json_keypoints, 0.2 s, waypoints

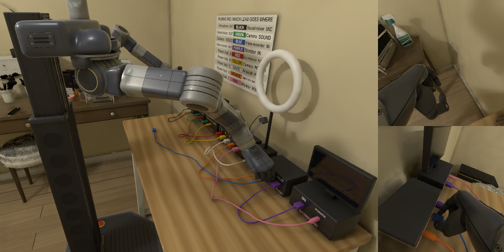R 600 -340 47, 35 3 -93, 9 -100 0, 5, tips 14 31 125, 16 59 125, 6 45 63, -10 43 56, -22 42 51. L 456 543 103, 32 3 -95, 9 -100 0, 9, tips 17 -30 107, 17 -65 108, 7 -43 74, -10 -40 66, -21 -39 60. Base. Camera 131 -900 567, 27 87 -43, 96 -29 0
{"right": {"points": [557.3, -344.0, 158.9, 598.6, -327.5, 46.8, 601.0, -352.8, 46.8], "thumb": [14.3, 31.3, 124.6], "index": [16.0, 58.5, 125.2], "middle": [6.5, 44.8, 62.8], "ring": [-10.5, 43.1, 55.8], "little": [-21.8, 42.1, 50.9]}, "left": {"points": [417.7, 538.7, 216.3, 457.7, 528.0, 102.7, 455.1, 557.1, 102.8], "thumb": [17.4, -29.8, 106.7], "index": [17.5, -64.6, 108.1], "middle": [6.6, -43.3, 73.7], "ring": [-10.0, -40.4, 66.1], "little": [-21.0, -38.8, 59.9]}, "base": [0.0, 0.0, 0.000]}

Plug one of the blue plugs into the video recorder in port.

{"right": {"points": [562.9, -341.3, 158.5, 604.5, -328.2, 46.3, 606.1, -348.1, 46.3], "thumb": [21.3, 63.3, 111.6], "index": [21.7, 29.1, 109.8], "middle": [6.5, 44.9, 63.0], "ring": [-10.2, 42.4, 55.8], "little": [-21.3, 42.1, 51.2]}, "left": {"points": [418.3, 538.9, 216.0, 458.3, 527.9, 102.4, 455.6, 557.3, 102.5], "thumb": [17.6, -29.4, 105.8], "index": [17.3, -64.4, 108.1], "middle": [6.6, -43.3, 73.8], "little": [-20.8, -38.8, 59.9]}}
